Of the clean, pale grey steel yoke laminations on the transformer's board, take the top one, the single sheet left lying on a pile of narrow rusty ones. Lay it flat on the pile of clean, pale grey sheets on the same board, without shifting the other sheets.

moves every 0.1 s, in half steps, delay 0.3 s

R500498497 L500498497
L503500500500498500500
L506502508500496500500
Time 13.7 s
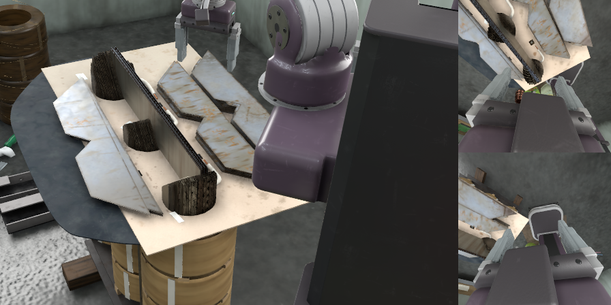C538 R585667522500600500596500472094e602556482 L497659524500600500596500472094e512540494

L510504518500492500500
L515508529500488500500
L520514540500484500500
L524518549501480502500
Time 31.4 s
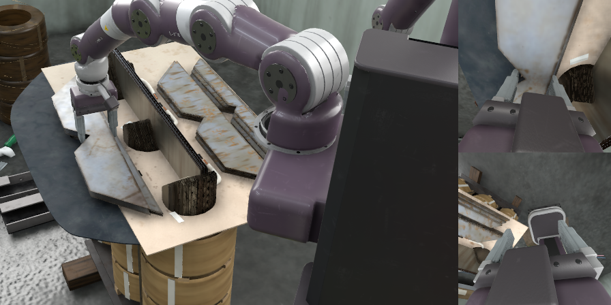C538 R585687522500600500596500472094e602576482 L436721539500600500590500543063e477623500

L503498498
L504502499
L503504498
L503502498
L500500497
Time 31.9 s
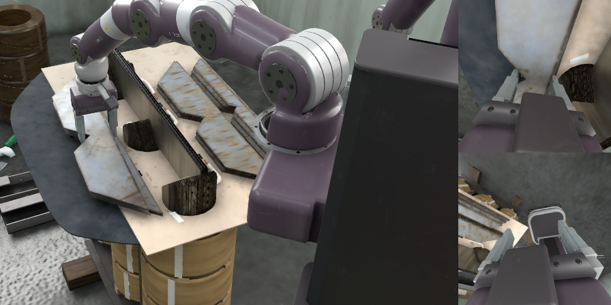C538 R585687522500600500596500472094e602576482 L436721539500600500590500543063e477623500

L502498499
L502498499
L502498499
L502494496
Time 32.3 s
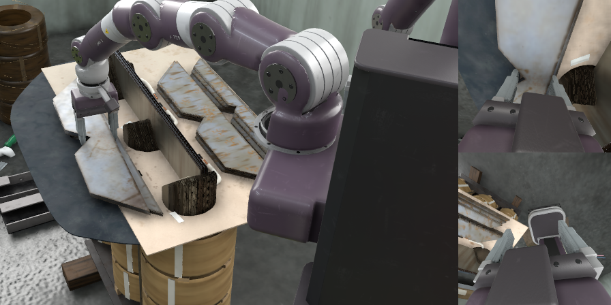C538 R585687522500600500596500472094e602576482 L436722540500600500590500543063e478625500

hold
hold
L502496499
hold
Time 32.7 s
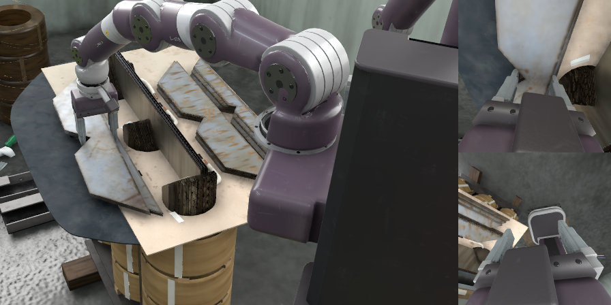C538 R585687522500600500596500472094e602576482 L436723540500600500590500543063e478625500

hold
hold
hold
L502496496
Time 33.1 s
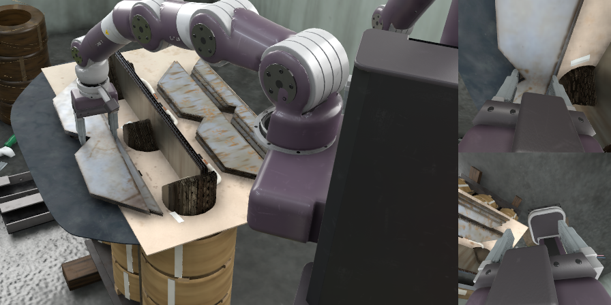C538 R585687522500600500596500472094e602576482 L436723540500600500590500543063e478625500

hold
L502498496
hold
L503500498
L503502498
L502496499
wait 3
L502496496
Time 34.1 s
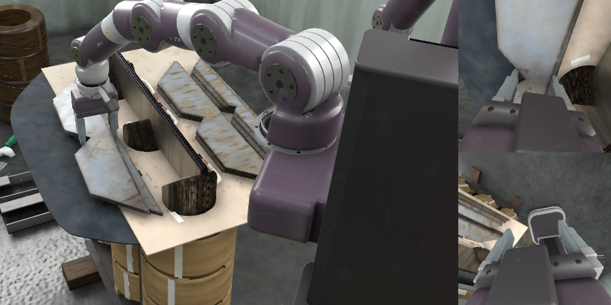C538 R585687522500600500596500472094e602576482 L436723540500600500590500543063e478626500

hold
hold
L500494497
hold
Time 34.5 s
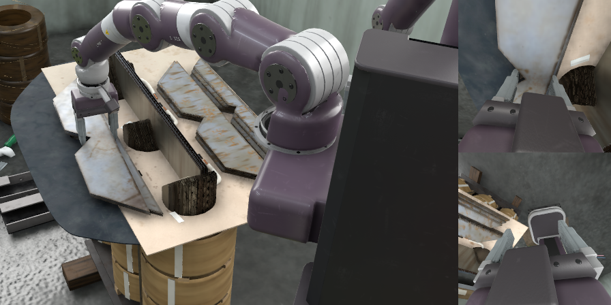C538 R585687522500600500596500472094e602576482 L436723540500600500590500543063e478625500

hold
hold
L502496499500498500514
L503496498500498500508
L503496498501500502500
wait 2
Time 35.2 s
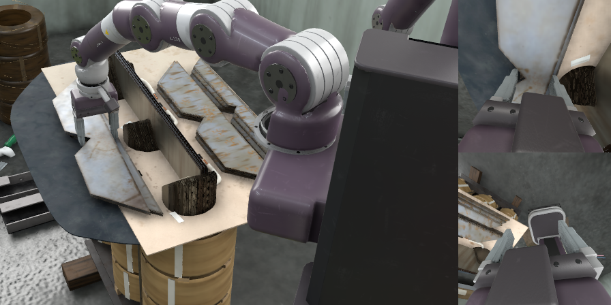C538 R585687522500600500596500472094e602576482 L436723540500600500590500544076e478626500

L500496497
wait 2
L503488498
L503478498
L500468497
L499458496
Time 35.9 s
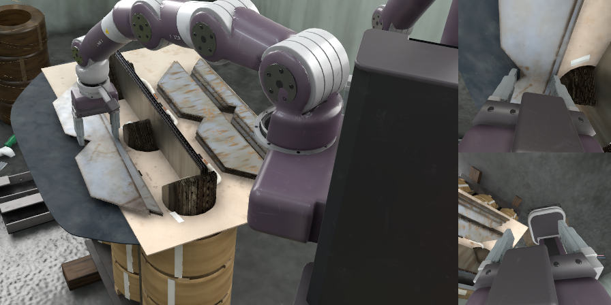C538 R585687522500600500596500472094e602576482 L436722540499600500590500543071e478625501

L500448497
L500448497
L500464497
hold
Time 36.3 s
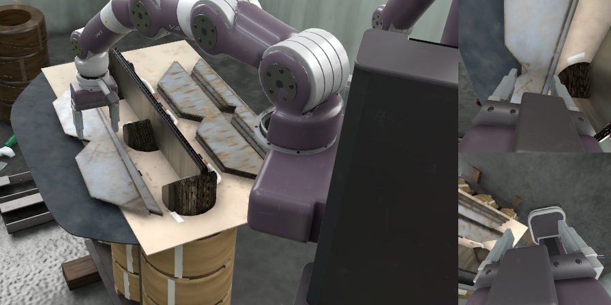C538 R585687522500600500596500472094e602576482 L436717539499600500590501543071e477618501

hold
hold
L502486496500500500523
L504474492
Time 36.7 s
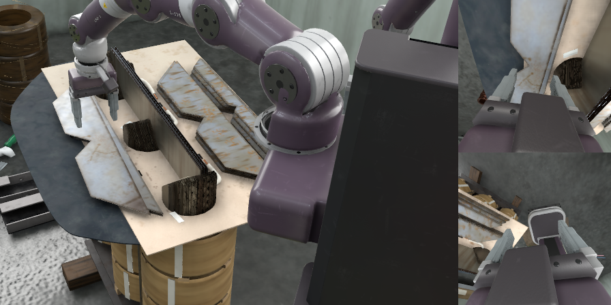C538 R585687522500600500596500472094e602576482 L436709539499600500590500543071e477611500

L509458484
L510444479
L512430472
L513422469
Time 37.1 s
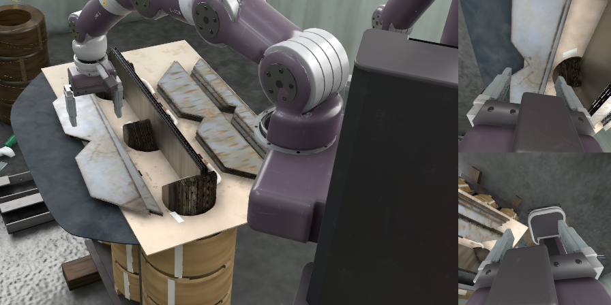C538 R585687522500600500596500472094e602576482 L436707539499600500590500543094e478609500

L514420468
L513422469
L512426472
L510434476
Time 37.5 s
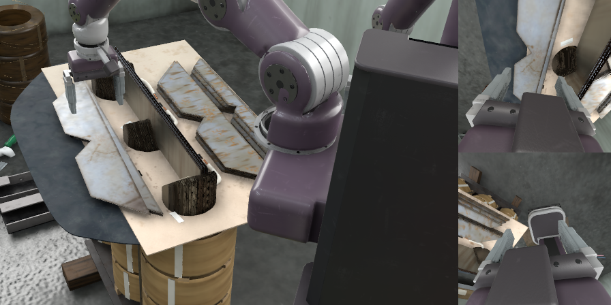C538 R585687522500600500596500472094e602576482 L438694534499600501590501543094e479593497

L506450481
L502468486
L501484492
L502492496
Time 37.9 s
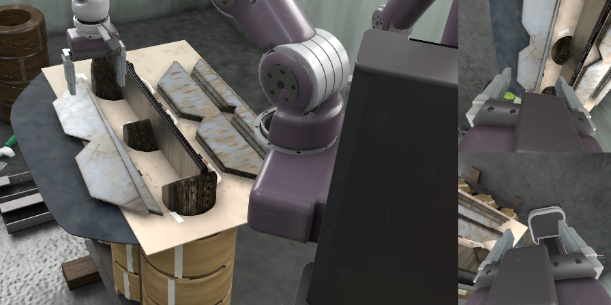C538 R585687522500600500596500472094e602576482 L440679528499600501590501543094e483579492

hold
hold
hold
hold
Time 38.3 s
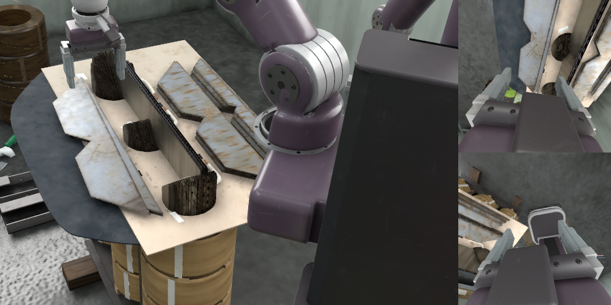C538 R585687522500600500596500472094e602576482 L440675527499600500590500543094e484576490

hold
hold
hold
hold
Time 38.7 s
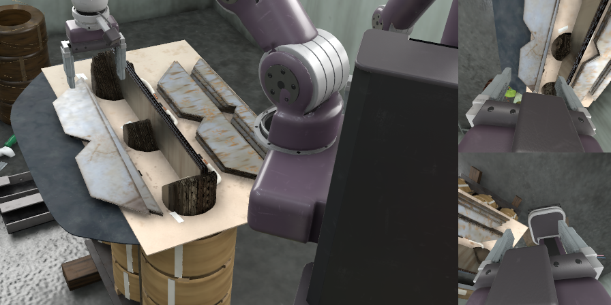C538 R585687522500600500596500472094e602576482 L441675527500600500590500543094e484576490

hold
hold
hold
hold
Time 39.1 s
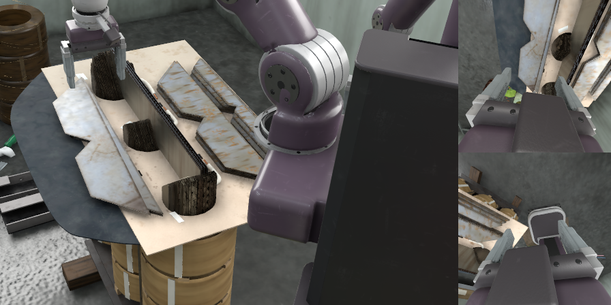C538 R585687522500600500596500472094e602576482 L441675527500600500590500543094e484576490

done
